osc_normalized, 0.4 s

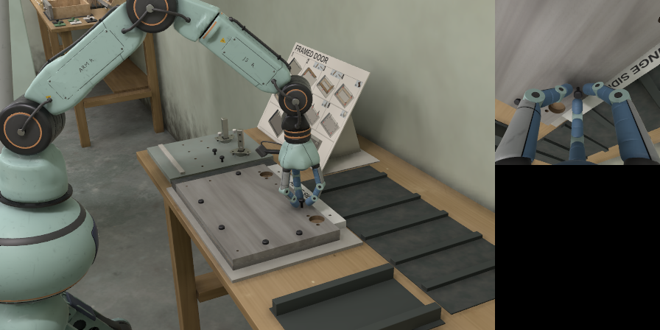R 507 -232 42, 3 -2 -100, 97 25 2, 19, tips 0 -17 146, 16 9 146, -15 8 146. Base. Camera -71 -1340 699, 34 84 -41, 92 -40 -5

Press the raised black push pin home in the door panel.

[-0.001, 0.000, 0.028, 0.009, 0.011, 0.000, 0.70, 0.000, -0.007, 0.000, 0.000, 0.000, 0.000, 0.000, 0.000, 0.000, 0.000, 0.000, 0.000]
